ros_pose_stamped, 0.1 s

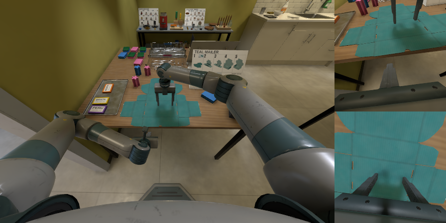R 696 13 813, 0 0 -100, 0 -100 0, 90. L 478 113 759, 71 0 -70, 1 -100 0, 0. Base. Head 0 50. Camera 133 1 1401, 64 0 -77, 0 -100 0
right_pose: {position: {x: 0.6957, y: 0.0135, z: 0.8127}, orientation: {x: 1.000, y: 0.002, z: -0.002, w: 0.002}}
right_gripper: {position: 0.0899}
left_pose: {position: {x: 0.4775, y: 0.1127, z: 0.7593}, orientation: {x: -0.923, y: -0.003, z: -0.385, w: 0.000}}
left_gripper: {position: 0.0000}
base: {forward: 0.0000, left: 0.0000, turn_left: 0.000}
head: {pan: -0.001, tilt: 0.873}

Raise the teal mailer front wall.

right_pose: {position: {x: 0.6957, y: 0.0141, z: 0.8088}, orientation: {x: 1.000, y: 0.002, z: -0.002, w: 0.002}}
left_pose: {position: {x: 0.4775, y: 0.1128, z: 0.7593}, orientation: {x: -0.923, y: -0.003, z: -0.385, w: 0.000}}
